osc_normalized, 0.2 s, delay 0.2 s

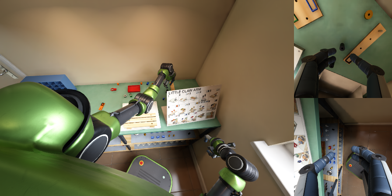R 400 -242 904, 26 -1 -97, -75 -63 -19, 41, tips 0 -30 145, 12 28 147, -12 29 147. L 790 164 905, 1 0 -100, 88 -47 0, 34, tips 0 26 145, 12 -25 146, -12 -25 146. Base. Camera 100 35 1577, 54 28 -79, 46 -89 0

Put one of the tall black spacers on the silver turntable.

[0.000, 0.000, 0.000, 0.000, 0.000, 0.000, 0.34, 0.000, 0.000, 0.000, 0.000, 0.000, 0.000, 0.000, 0.000, 0.000, 0.000, 0.000, 0.000, 0.000, 0.000, 0.000, 0.46, 0.000, 0.000, 0.000, 0.000, 0.000, 0.000, 0.000, 0.000, 0.000, 0.000, 0.000, 0.000]
